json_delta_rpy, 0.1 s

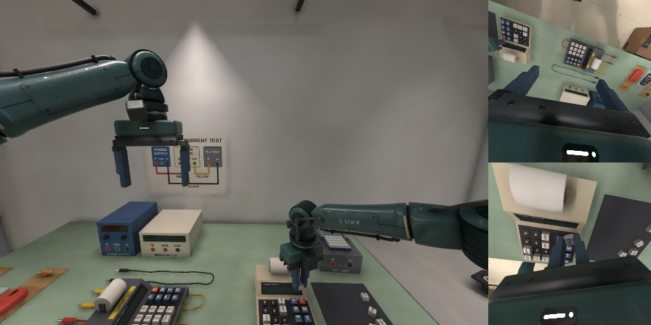R 538 -184 84, 0 0 -100, 30 -95 0, 17. L 485 159 407, 0 0 -100, 0 100 0, 110. Base. Camera 122 -5 515, 98 -5 -20, -5 -100 0

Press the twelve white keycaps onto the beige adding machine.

{"right": {"position": {"x": -2.5, "y": 24.3, "z": -4.6}, "rotation": {"roll": 0.2, "pitch": 0.0, "yaw": -5.3}, "grip": 0.08}}
